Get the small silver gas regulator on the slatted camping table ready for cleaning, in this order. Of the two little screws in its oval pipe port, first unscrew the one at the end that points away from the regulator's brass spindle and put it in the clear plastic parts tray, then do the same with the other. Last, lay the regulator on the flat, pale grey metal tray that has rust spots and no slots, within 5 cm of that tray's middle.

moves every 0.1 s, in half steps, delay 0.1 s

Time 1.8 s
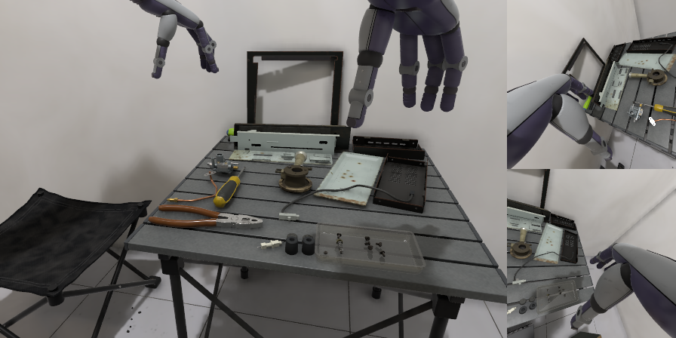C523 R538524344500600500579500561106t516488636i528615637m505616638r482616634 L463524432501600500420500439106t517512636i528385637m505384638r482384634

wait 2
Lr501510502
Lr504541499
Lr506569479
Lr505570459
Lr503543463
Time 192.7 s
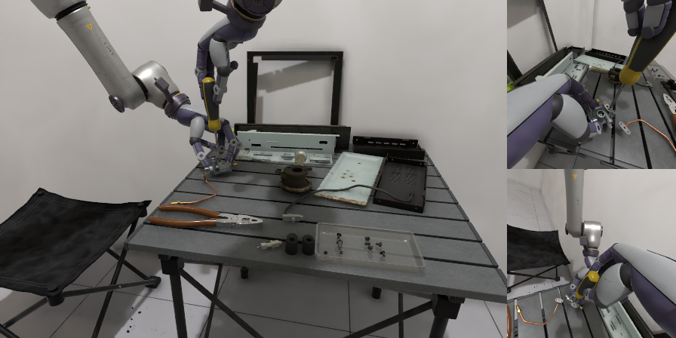C523 R479534412487599502448492585014t514536636i524570638m505564637r489528571 L478574425519579442405500469030t517471636i524427637m506422637r489472570

R500486500501506501500t502521493 Lt496481495i501504499m499516494
R499484499503520503500 Li501504499m499516494
R500488500501532504500 Li501504499m499516494
R501492499498536504500t503520494i499482494m500496499 Li501504499m499516494
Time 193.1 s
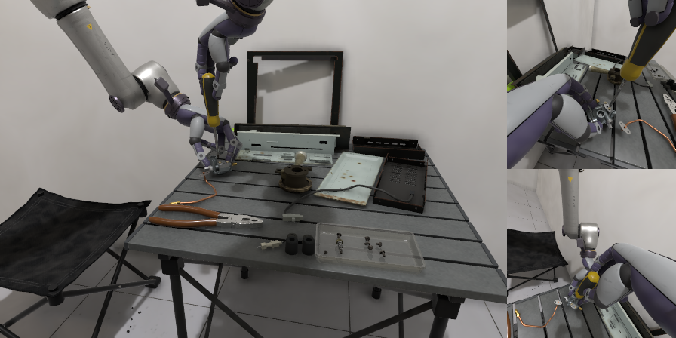C523 R478531412486599504454490588015t513536636i524569638m506565637r489528571 L478574425519579441405500469031t517471636i524427637m505422637r489472570

R502496496500536503500t503519494i499483494 Li501504499m499516494
R500500497500534503500i499483494 Lt496480494i501504499m499516494
R497500500499534501500t503518494i499484494m500497498 Li501504499m499516494
R499500501499534501500t502516495i499485495m500498499 Li501504499m499516494
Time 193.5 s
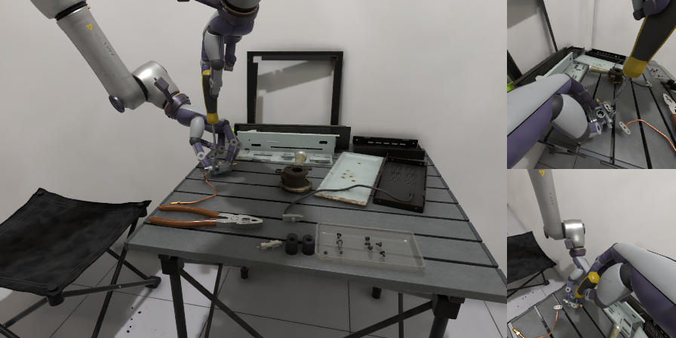C523 R479530412483598509480488597015t513535636i524569638m505565638r489528571 L478574425519579441405500469031t517471636i524427637m505422637r489472570

R500500500500538503500t502515495 Lt496479494i501504499m499517494
R503498500500546506500t502516495i499485495 Li501504499m499517494
R503498500500548506500t503516495i499485495 Li501504499m499517494
R500500497501552504500 Li501504499m499517494
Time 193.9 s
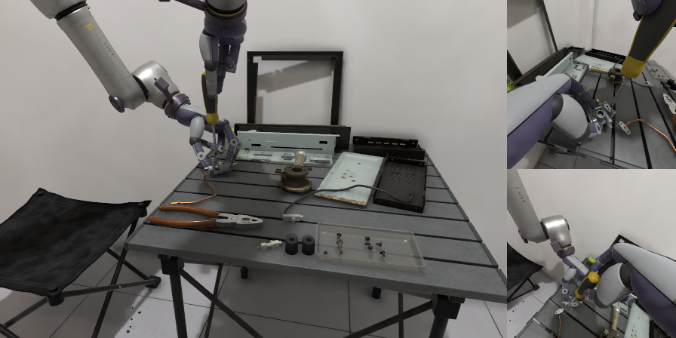C523 R479530412483598514511488599015t513535636i524569638m506565637r489528571 L478574425519579441405500469031t517471636i524427637m506422637r489472570

R499500499501558504500t503517495m500497499 Li501504500m499517494
R499500501500562506500 Li501504500m499517494
R498500504498570507500 Li501504499m499517494
R500500500500578508500 Lt496480494i501504499m499517494
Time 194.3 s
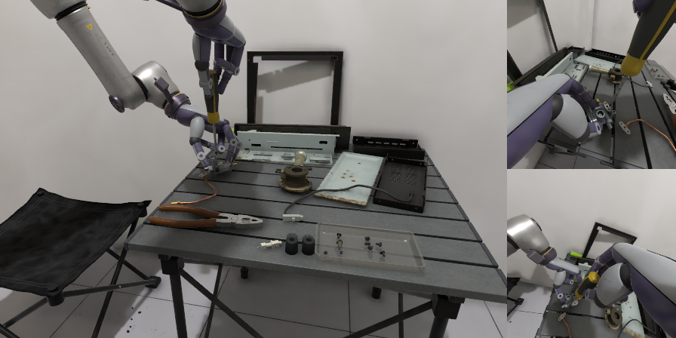C523 R479530411486597521551488585015t513535636i524569638m506565637r489528571 L478574425519579441405500469031t517471636i524427637m505421637r489472570

R501500499501582510500 Lt496481495i501503499m499516494
R500500497501588510500 Li501503499m499516494
R497500497501592510500 Li501503499m499516494
R496500498501596510500 Li501503499m499516494
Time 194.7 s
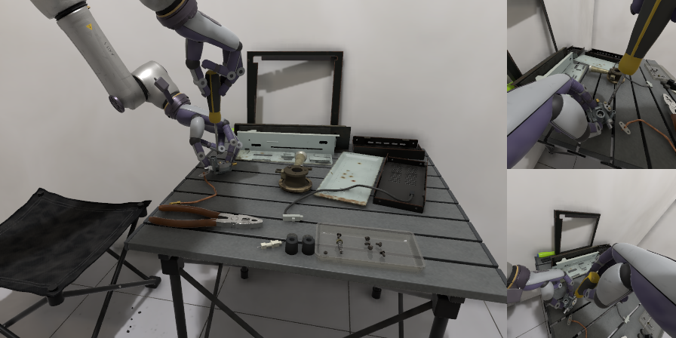C523 R480530411494596528592494539015t513535636i524569638m505565637r489528571 L478574425519579441405500469031t517471636i524427637m505421637r489472570

R496502498501598510500 Lt496480494i501504499m499517494
R497502503499598511500 Lt496479494i501504500m499517494
R497500503501600513500 Li501505499m499517493
R497500500502598511500t504516495 Li501505499m499517493
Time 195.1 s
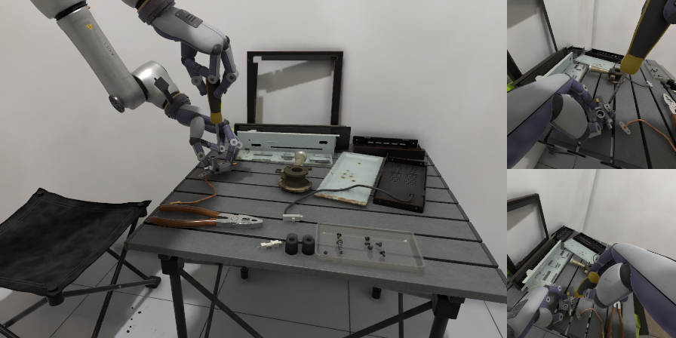C523 R479531410508596528594501467015t513535636i524569638m506565637r489528571 L478574425519579442405500469031t517471636i524427637m505422637r489472570

R496500501502588509500 Li501504499m499517494
R499500501501562507500 Lt496480494i501504499m499516494
R500502500501536504500 Li501504499m499516494
R501508499501516501500 Li501504499m499516494
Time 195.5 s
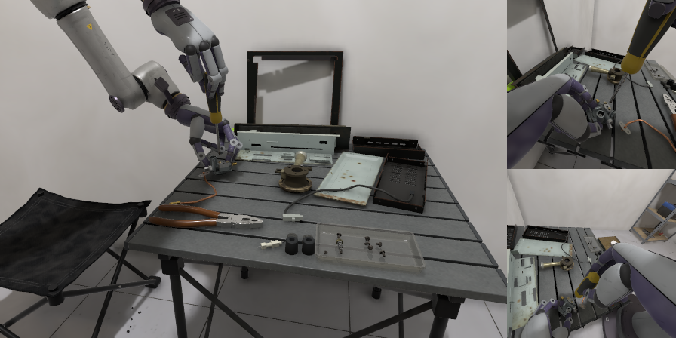C523 R478530410517596521557507418015t514535636i524569638m505565637r489528571 L478574425519579442405500469031t517471636i524427637m505422637r489472570

R501510501 Li501504499m499516494
R501510501 Li501504499m499516494
R500508500 Li501504499m499516494
Lt497479494i501504499m499517494
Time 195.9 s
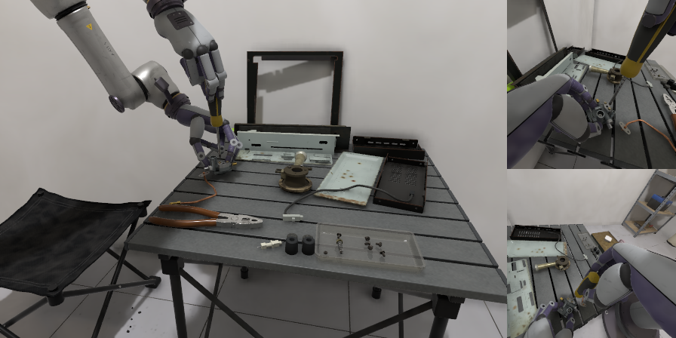C523 R478532410518596520550508414015t514535636i524569638m505565637r489528571 L478574425519579441405500469031t517471636i524427637m506422637r489472570

R501502501 Li501504499m499517494
Li501504499m499517494
R500500500 Li501504499m499517494
Rt504523492i499482493m500495497 Li501504499m499517494
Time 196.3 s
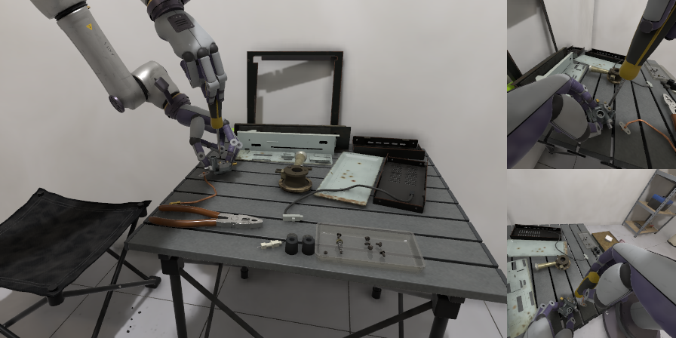C523 R479533410518596520551508414015t514535636i524569638m505565637r489528571 L478574425519579441405500469031t517471636i524427637m505422637r489472570

Rt505532487i498477491m500490495 Li501504500m499517494
Rt505532486 Li501504500m499517494
Rt506534485i498475490m500488495 Li501504499m499517494
Lt496480494i501504499m499516494
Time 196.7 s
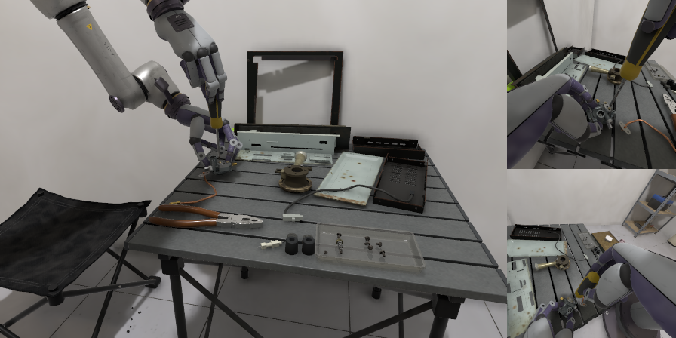C523 R479533410518596520551508414014t513536636i524569638m505564637r489528571 L478574425519579441405500469031t517471636i524427637m505421637r489472570

Rt505532486 Lt496481495i501503499m499516494
Rt505531487i498476490m500489495 Li501503499m499516494
Rt505528489i498477491m500491496 Li501503499m499516494
R500502497t505526490i498479492m500492497 Li501503499m499516494
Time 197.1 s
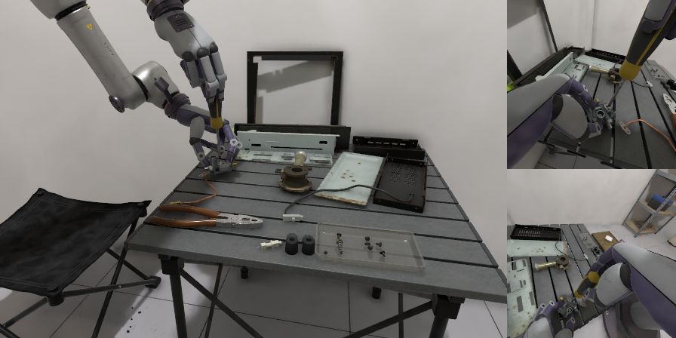C523 R479533410518596520551508414014t513536636i524569638m505564637r489528571 L478574425519579441405500469031t517471636i524427637m506421637r489472570

R499504496t504525491m500493497 Lt497480494i501504499m499516494
R500502497t504524492i499480493 Lt497479494i501504500m499517494
Rt504523492m500494497 Lt497478494i501505500m499517494
Rt504523492i499481493 Li501505499m499517493
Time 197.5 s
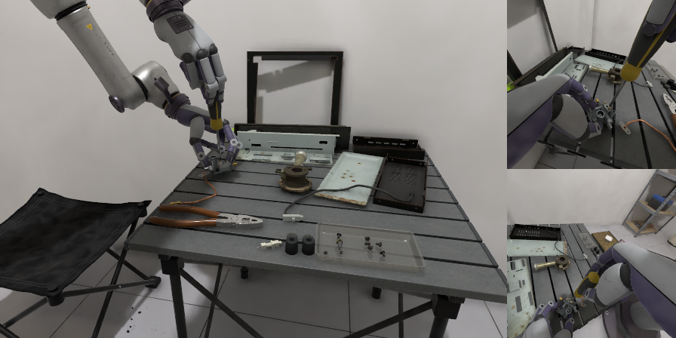C523 R478533410518596520551508414014t513535636i524569638m506564637r489528571 L478574425519579441405500469031t517471636i524427637m506421637r489472570

Rt504522493m500495498 Lt497480494i501504499m499517494
Lt496482495i501503499m499515495
R499502501t504522492 Lt496483495i501503499m499515495
R497506500i499482494 Li501502500m499515495
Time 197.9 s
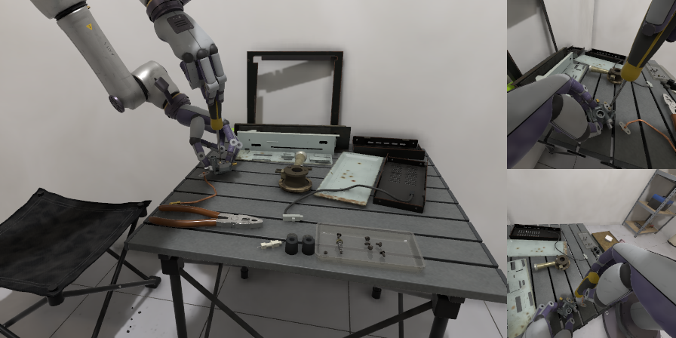C523 R478533410518596520551508414015t513535636i524569638m506564637r489528571 L478574425519579441405500469031t517471636i524427637m506421637r489472570

R497508500 Li501503500m499515495
R500508500 Lt496482495i501503499m499515494
Rt504523492i499481493m500494498 Li501503499m499515494
Lt496483496i501503499m499515495
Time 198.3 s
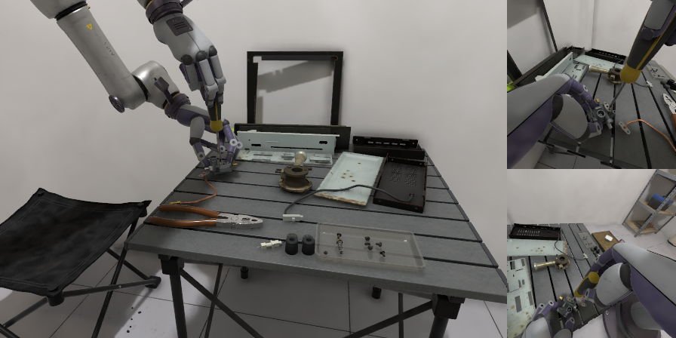C523 R478534410518596520551508414014t514535636i524569638m506564638r489528571 L478574425519579441405500469031t517471636i524427637m506421637r489472570

Lt496482495i501504499m499516494
Lt496480494i501504499m499516494
Lt496481494i501504499m499516494
R500500500 Li501504499m499516494
R500498500 Lt496480494i501504499m499516494
R499498501 Li501505499m499517494
